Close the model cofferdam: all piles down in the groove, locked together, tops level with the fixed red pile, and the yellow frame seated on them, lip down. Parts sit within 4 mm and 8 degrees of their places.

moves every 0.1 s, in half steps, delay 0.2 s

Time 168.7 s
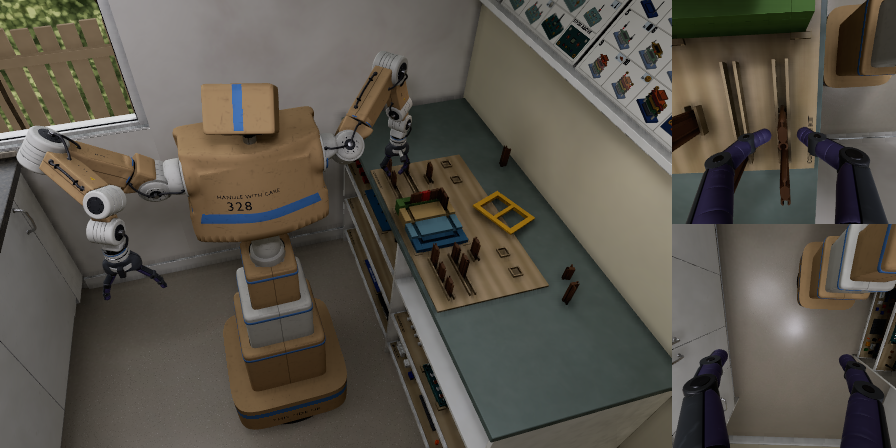C547 R360779454501600500596499528126t500426646i500574647e322687489 L552826627500600500403500476029t500523645i500477646e538703609

hold
hold
hold
Lt500496500i500504500
hold
Li500504500
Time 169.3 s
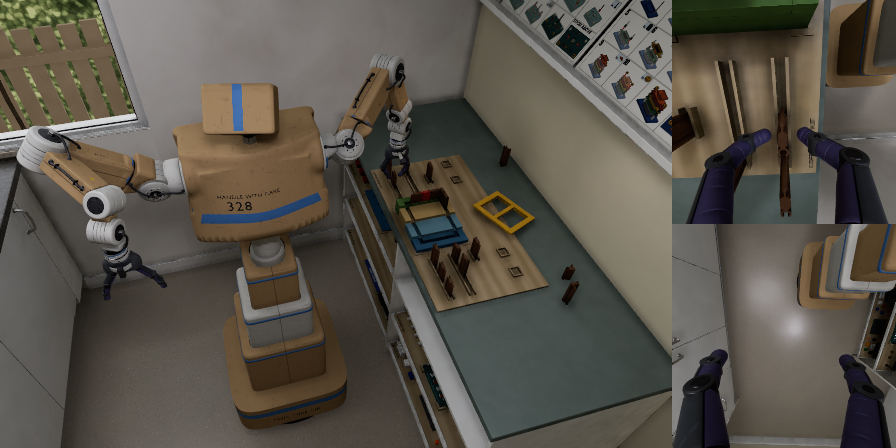C547 R360779454501600500596499528126t500426646i500574647e322687489 L552828627500600500403500476029t500523645i500477646e537706611

Lt500496500i500504500
Li500504500
Lt500496500i500504500
Lt500496500i500504500
Li500504500
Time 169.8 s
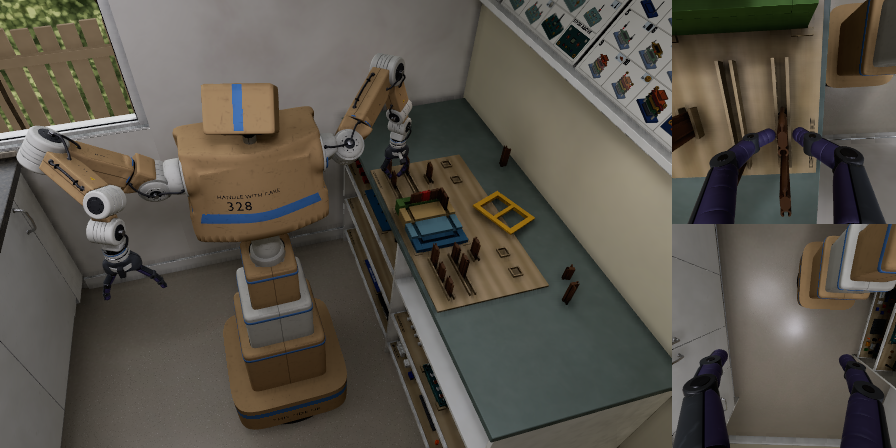C547 R360779454501600500596499528126t500426646i500574647e322687489 L552828627500600500403500476018t500517645i500483646e537706611

Lt500496500i500504500
Lt500496500i500505500
Lt500498499i500505498
Lt500491495i500517492
Lt500483491i500527485
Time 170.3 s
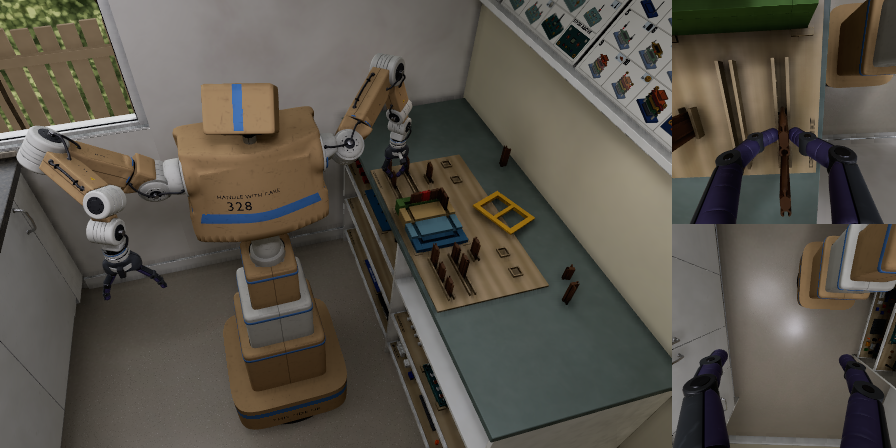C547 R360779454501600500596499528126t500426646i500574647e322687489 L552828627500600500403500476009t500513646i500487647e537705611

Lt500480490i500529484
hold
hold
L498476501
L498452501
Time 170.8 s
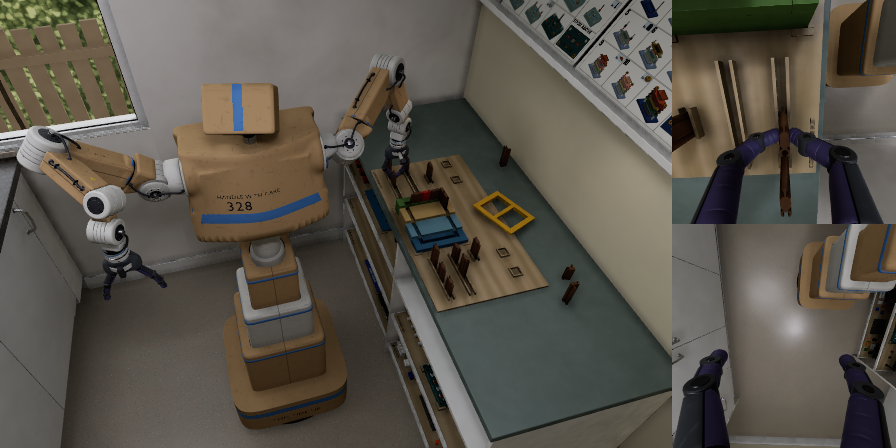C547 R360779454501600500596499528126t500426646i500574647e322687489 L552828627500600500403500476006t500512645i500489646e537706611

L497426499e502440460
L501410497e518432436
L504408495500508500500e525436427
L508420490499516498500e523450433
L512444486497524499500e523470445
